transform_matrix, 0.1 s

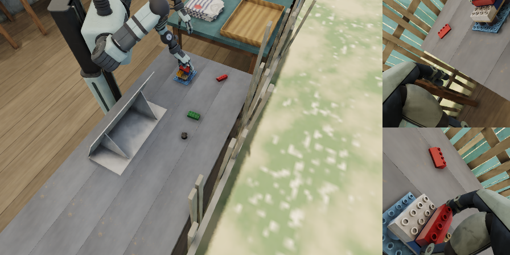R 411 -15 69, 0 0 -100, 86 -51 0, 58, tips 13 6 105, 20 78 107, 5 76 105, -8 36 47. L 418 260 126, 0 0 -100, -71 71 0, 78, tips 13 6 104, 20 -84 106, 5 -85 105, -8 -34 55. Base. Camera 394 -957 945, 3 52 -86, 100 -5 1
right matrix: 0.514 0.858 0.004 0.411 0.858 -0.514 -0.001 -0.015 0.001 0.004 -1.000 0.069; gripper: 0.058; thumb: 0.013 0.006 0.105; index: 0.020 0.078 0.107; middle: 0.005 0.076 0.105; ring: -0.008 0.036 0.047
left matrix: -0.709 -0.705 0.000 0.418 -0.705 0.709 -0.002 0.260 0.002 -0.001 -1.000 0.126; gripper: 0.078; thumb: 0.013 0.006 0.104; index: 0.020 -0.084 0.106; middle: 0.005 -0.085 0.105; ring: -0.008 -0.034 0.055
base: 0.000 0.000 0.000

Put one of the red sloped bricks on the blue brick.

right matrix: 0.514 0.858 0.002 0.410 0.858 -0.514 -0.002 -0.016 -0.001 0.002 -1.000 0.057; gripper: 0.043; thumb: 0.016 0.049 0.092; index: 0.019 0.062 0.108; middle: 0.004 0.049 0.099; ring: -0.008 0.035 0.047
left gripper: 0.079; index: 0.020 -0.084 0.105
